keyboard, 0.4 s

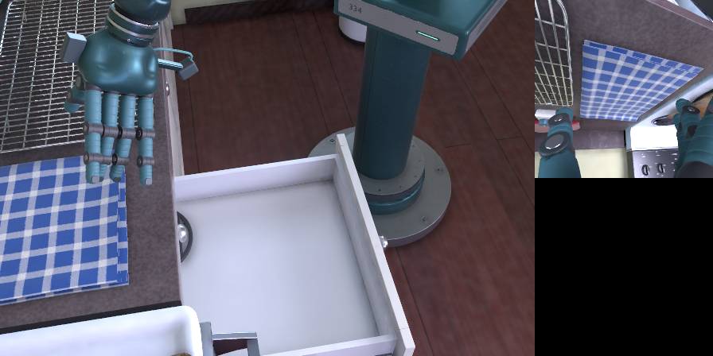R -248 561 541, -46 83 -31, 50 -5 -87, 126, tips 0 -76 144, 35 103 129, 12 74 147, -12 74 147, -35 103 129. Camera 1102, -3 77 63, 100 3 0

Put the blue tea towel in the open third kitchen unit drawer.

> a22 f51 s24 k1 e1 j1 x1 thumb 0 7 2 index 0 0 -1 middle 0 -4 1 ring 0 -4 1 little 0 0 -1
